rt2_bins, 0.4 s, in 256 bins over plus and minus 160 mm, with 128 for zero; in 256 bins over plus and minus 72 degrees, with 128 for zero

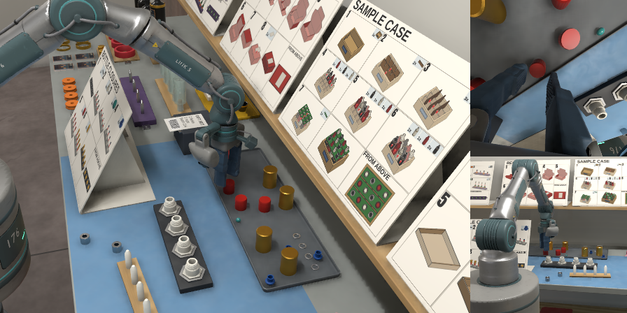R 649 176 51, -4 -1 -100, -55 -84 3, 38. Base. Camera 713 -993 881, -2 84 -54, 100 4 2

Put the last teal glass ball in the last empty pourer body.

0 113 102 139 129 141 96 221 128 128 128
